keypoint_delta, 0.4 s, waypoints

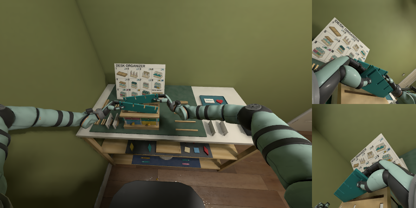R -9 437 477, -100 0 4, 4 0 100, 1, tips 13 32 104, 19 46 105, 3 46 105. L -189 437 412, 100 0 -4, -4 0 -100, 1, tips 13 -31 104, 18 -45 105, 4 -46 104. Base. Camera 1452, 0 72 70, 100 0 0

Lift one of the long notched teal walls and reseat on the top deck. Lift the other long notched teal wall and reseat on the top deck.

R500495500499499505499499496t502515494i498490496m500495498 L500495501500499504500499495t501486495i499509496m500505498 B500500500
